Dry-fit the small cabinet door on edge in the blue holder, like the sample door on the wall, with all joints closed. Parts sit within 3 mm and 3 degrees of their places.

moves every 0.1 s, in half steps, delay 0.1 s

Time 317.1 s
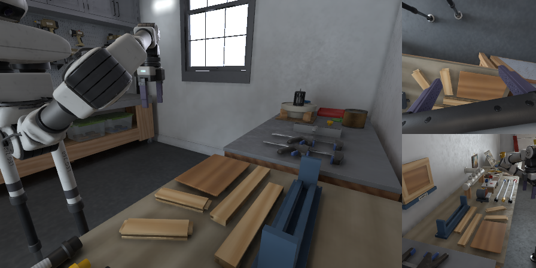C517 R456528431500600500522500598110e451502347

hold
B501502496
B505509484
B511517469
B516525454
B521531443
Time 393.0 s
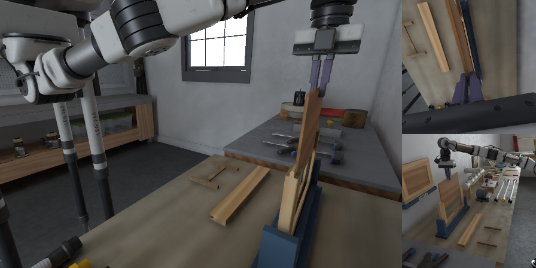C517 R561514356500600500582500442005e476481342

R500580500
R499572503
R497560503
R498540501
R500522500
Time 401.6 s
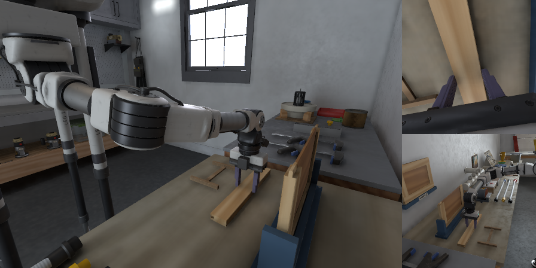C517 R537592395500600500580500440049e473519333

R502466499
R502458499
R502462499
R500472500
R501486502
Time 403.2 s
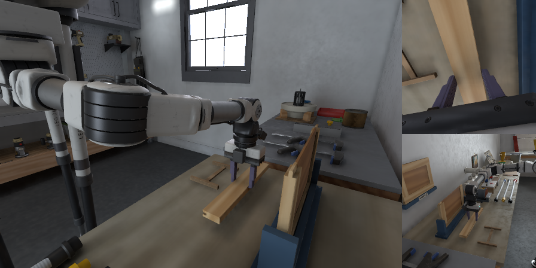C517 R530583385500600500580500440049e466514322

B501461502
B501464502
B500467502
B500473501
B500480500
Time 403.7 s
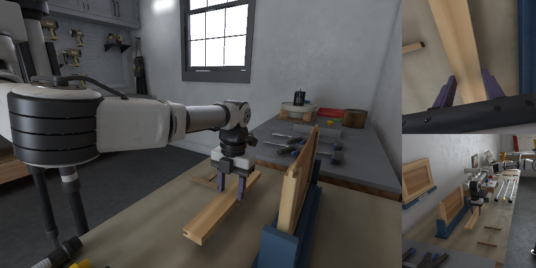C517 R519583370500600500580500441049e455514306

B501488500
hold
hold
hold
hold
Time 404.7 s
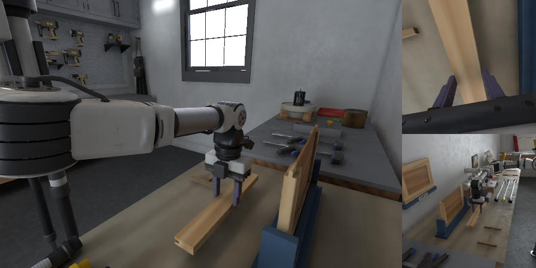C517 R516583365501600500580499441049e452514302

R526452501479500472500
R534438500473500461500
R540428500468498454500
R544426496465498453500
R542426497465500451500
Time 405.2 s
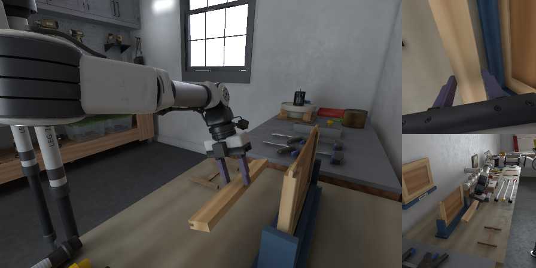C517 R524568365531592478575461446049e454502304

R539424496464500449500
R539422496464500449500
R540420493463500452500
R539422496463500452500
R542424497465498451500
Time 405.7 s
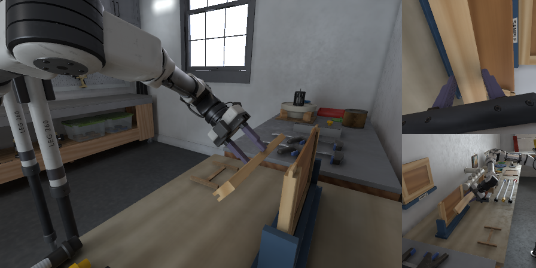C517 R535548364566558452547419466049e457487314

R546424498465498451500
R552422496465500451500
R556432490469500456500
R556448485476500464500
R550474479485500476500
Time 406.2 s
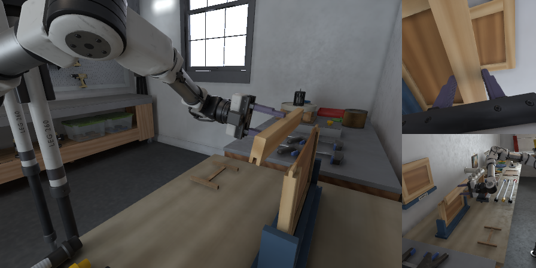C517 R548529362581511442509401494049e461481326

R541496478491498486500
R534508477
R528508479
R518506485
R512504491
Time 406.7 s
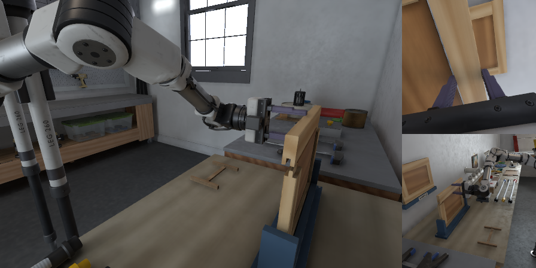C517 R558528357582500442500400500049e462484328

hold
hold
hold
R501502502
R501506502
R501510502
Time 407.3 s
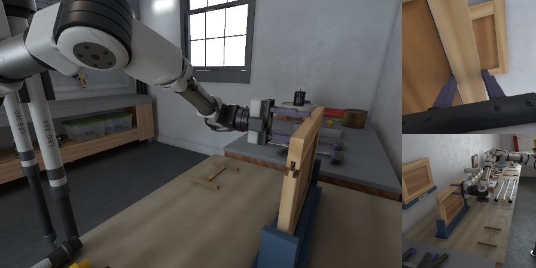C517 R559529356582500442500400500049e462485327

R499510503
R499510503
R500510500
R500510500
R500510500
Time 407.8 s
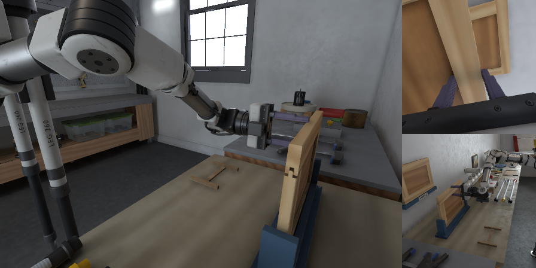C517 R559532356582500442500400500049e463487328

R501508502
hold
R500500500500500500500
hold
hold
hold
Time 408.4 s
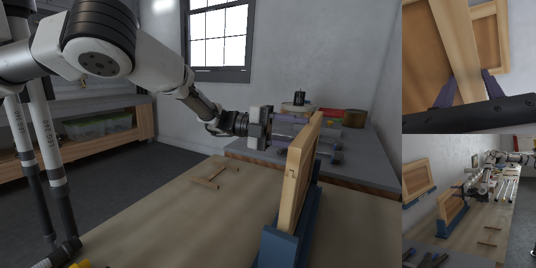C517 R559533357582499442499400500049e463488328

hold
hold
R500500500501500502520
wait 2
R500502500498502501500
hold
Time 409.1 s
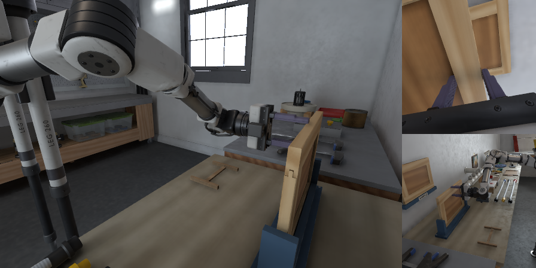C517 R559533356582500442500400499058e463488328

hold
R500498500
hold
hold
hold
R492502507
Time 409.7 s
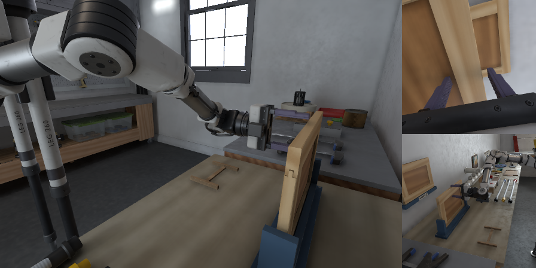C517 R559533357581500442500400500069e463488329

R482502513
R466500517500498500500
R448496515
R429498510
R417500508e490470491
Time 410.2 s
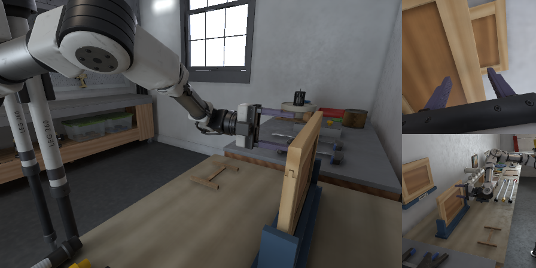C517 R550533360582500443500400500069e463486328

R413504501e489460500
R416504498e490470495
R432502496e492486490
R456500497e495492493
R478498500
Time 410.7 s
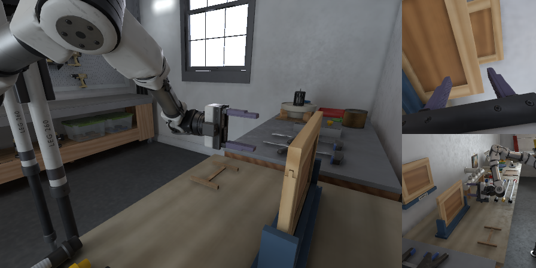C517 R530533360582500443500400500069e460479325

hold
hold
hold
hold
hold
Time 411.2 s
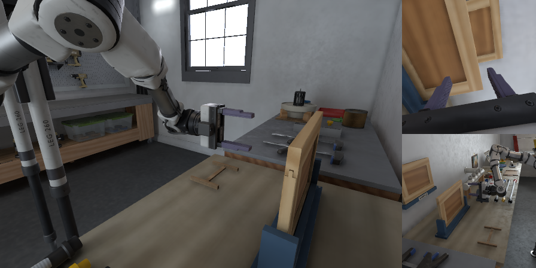C517 R529533360582500442500400500069e460478325

hold
hold
hold
hold
hold
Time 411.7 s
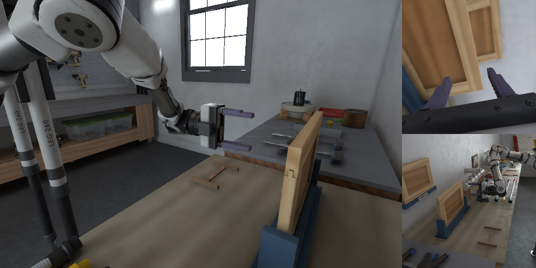C517 R529533360582500442500400500069e460478325

done
